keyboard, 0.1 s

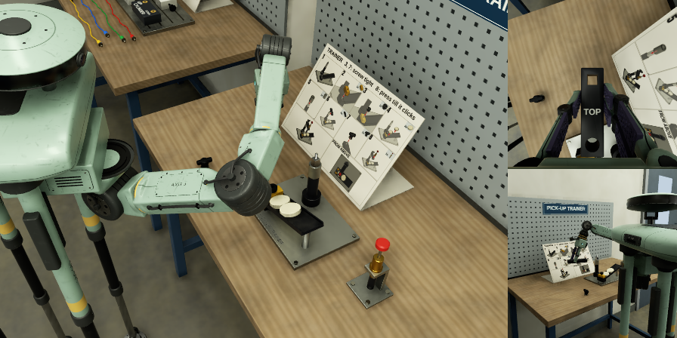R 44 848 1143, -5 94 35, 99 0 14, 35. Base. Camera 1037, 0 69 73, 100 -1 0

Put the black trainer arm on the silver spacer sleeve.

> d10 r7 s21 e7 x10
